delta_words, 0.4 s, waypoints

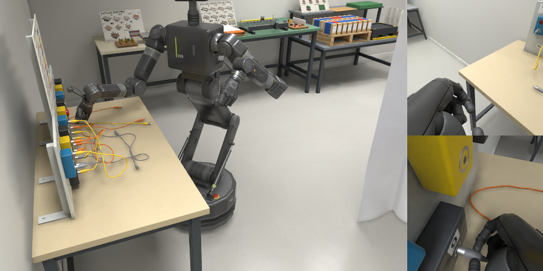R -689 837 1667, -37 83 -41, -35 28 89, 2, tips 17 34 105, 19 58 108, 7 45 63, -10 42 57, -22 41 51. L 43 646 1458, -57 82 1, 3 1 100, 11, tips 17 -28 107, 17 -66 108, 7 -43 74, -10 -41 66, -21 -40 59. Base. Camera 880, -1 48 88, 100 2 0

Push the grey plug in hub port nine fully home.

R left 6 near 2 tipaway 0 close 2t504515492i503482489m500500500r500502499l500500500 L right 0 open 1t501501500i500500500m500500500r500500501l500500499 B500500500
